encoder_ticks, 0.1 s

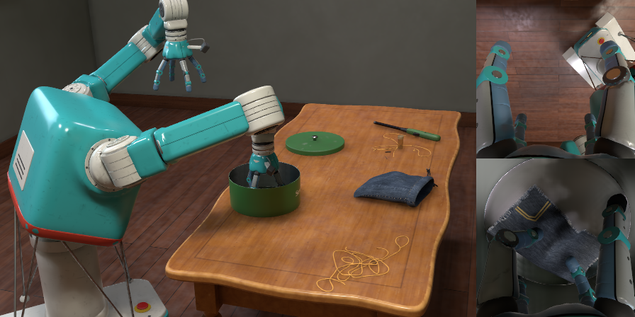R joints 129 53 -107 102 -74 65 129, 537 -138 25, 1 0 -100, -50 86 -1, 44, tips 0 -29 123, 80 0 120, 0 28 123, -80 0 120. L joints 128 56 -49 107 -57 116 2, 410 139 302, 0 0 -100, 0 -100 0, 126, tips 0 73 123, 73 0 123, 0 -73 123, -73 0 123. Torso joints 43. Camera -178 -1606 776, 37 85 -37, 91 -42 -5
3516,2648,833,3207,1207,2789,3515,44,0,-29,123,80,0,120,0,28,123,-80,0,120,3509,2688,1488,3266,1399,3363,2073,126,0,73,123,73,0,123,0,-73,123,-73,0,123,43

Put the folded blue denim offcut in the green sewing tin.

3518,2650,834,3210,1207,2790,3516,45,0,-29,123,82,0,118,0,29,123,-83,0,118,3510,2688,1488,3266,1399,3363,2073,126,0,73,123,73,0,123,0,-73,123,-73,0,123,43
